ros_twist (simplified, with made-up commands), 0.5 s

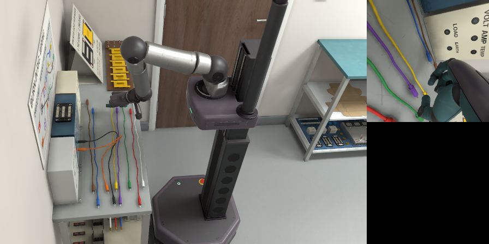R 451 -224 39, 3 -61 -79, 100 3 1, 11, tips 17 29 106, 18 65 108, 7 44 74, -10 40 66, -21 39 60. Base. Camera 494 1208 1295, -20 -70 -68, -98 17 11

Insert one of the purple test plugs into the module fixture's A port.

twist: {linear: {x: 0.000, y: -0.002, z: -0.004}, angular: {x: 0.00, y: -0.01, z: -0.01}}
gripper: {position: 0.011}
thumb: {thumb_x: 0.000, thumb_y: 0.000, thumb_z: 0.000}
index: {index_x: 0.000, index_y: 0.000, index_z: 0.000}
middle: {middle_x: 0.000, middle_y: 0.000, middle_z: 0.000}
ring: {ring_x: 0.000, ring_y: 0.000, ring_z: 0.000}
little: {little_x: 0.000, little_y: 0.000, little_z: 0.000}
cmd_vel: {linear: {x: 0.000, y: 0.000}, angular: {z: 0.000}}
